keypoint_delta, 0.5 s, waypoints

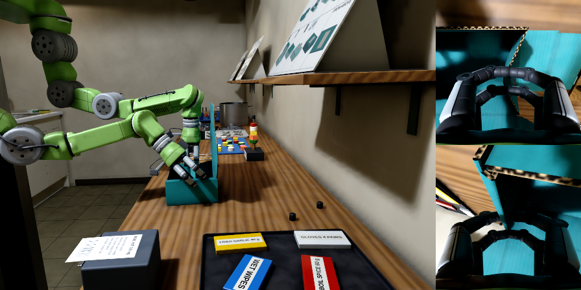R -59 292 826, 70 70 -17, -5 29 96, 6, tips 19 -11 130, 18 11 127, -18 4 131, -18 -6 131. L -106 301 1029, -3 100 0, -5 0 100, 0, tips 18 7 127, 18 -4 128, -18 -6 128, -18 5 128. Base. Camera 361, -1 21 98, 100 3 0

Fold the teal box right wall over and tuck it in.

R502519502493507502493504491t499513491i500486491m500475482r500527481 L498521502494499501494499501t500489494i500520487m500521486r500479486 B500500500
